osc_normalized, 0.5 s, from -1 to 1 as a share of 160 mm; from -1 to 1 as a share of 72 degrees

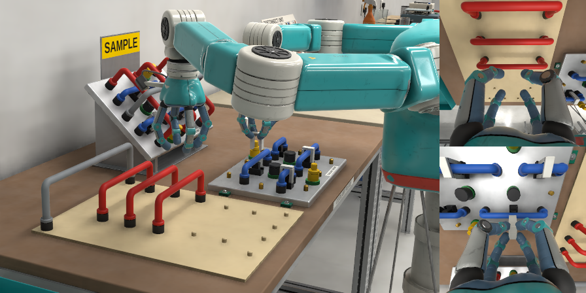R 422 62 107, 0 0 -100, 70 71 0, 16, tips 0 -14 121, 15 0 121, 0 15 122, -15 0 122. L 469 348 146, 0 0 -100, 71 -70 0, 41, tips 0 27 123, 28 0 123, 0 -28 123, -28 0 123. Base. Camera -67 1396 477, 38 -88 -27, -91 -41 3

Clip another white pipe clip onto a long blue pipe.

[0.002, 0.006, -0.041, 0.000, 0.000, 0.000, 0.97, 0.000, 0.000, 0.000, 0.000, 0.000, 0.000, -0.006, 0.000, 0.000, 0.000, 0.000, 0.000, 0.000, 0.000, 0.000, 0.000, 0.000, 0.000, 0.34, 0.000, 0.000, 0.000, 0.000, 0.000, 0.000, 0.000, 0.000, 0.000, 0.000, 0.000, 0.000, 0.000, 0.000, 0.000]
